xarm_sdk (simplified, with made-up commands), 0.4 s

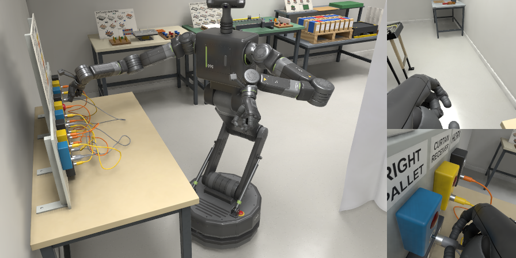R 557 -612 164, 35 -22 -91, -53 -85 0, 3, tips 19 34 106, 19 58 108, 7 45 62, -10 43 55, -22 42 51. L 436 335 236, 51 -24 -83, -42 -91 -1, 12, tips 17 -28 106, 17 -66 108, 7 -44 74, -10 -40 66, -21 -39 60. Base. Camera 1466 894 880, -70 -53 -48, -60 80 -2
right.set_servo_cartesian([556.7, -612.4, 164.2, 179.8, -24.2, -32.0])
right.set_gripper_position(23)
right.move_thumb(18.6, 33.7, 106.1)
right.move_index(19.1, 57.6, 107.9)
right.move_middle(6.8, 44.9, 62.0)
right.move_ring(-10.1, 43.5, 55.5)
right.move_little(-21.8, 41.6, 50.8)
left.set_servo_cartesian([436.1, 334.9, 235.6, -179.6, -34.4, -25.3])
left.set_gripper_position(106)
left.move_thumb(17.2, -28.0, 106.4)
left.move_index(17.4, -66.3, 107.9)
left.move_middle(6.6, -43.5, 73.8)
left.move_ring(-10.1, -40.3, 65.7)
left.move_little(-21.0, -38.8, 59.9)
base.move(0.0, 0.0, 0.0)

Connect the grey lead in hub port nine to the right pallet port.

right.set_servo_cartesian([562.3, -616.0, 164.9, 179.7, -27.4, -34.6])
right.set_gripper_position(0)
right.move_thumb(19.8, 45.8, 100.0)
right.move_index(20.8, 45.6, 100.8)
right.move_middle(6.8, 44.9, 63.0)
right.move_ring(-10.3, 43.8, 55.2)
right.move_little(-21.4, 41.6, 50.8)
left.set_servo_cartesian([435.8, 335.1, 235.7, -179.7, -34.4, -25.3])
left.set_gripper_position(108)
left.move_thumb(16.6, -28.2, 106.3)
left.move_index(17.4, -66.2, 107.9)
left.move_middle(6.6, -43.6, 73.9)
left.move_ring(-10.1, -40.2, 65.8)
left.move_little(-20.7, -38.7, 59.8)
base.move(0.0, -0.3, 0.0)
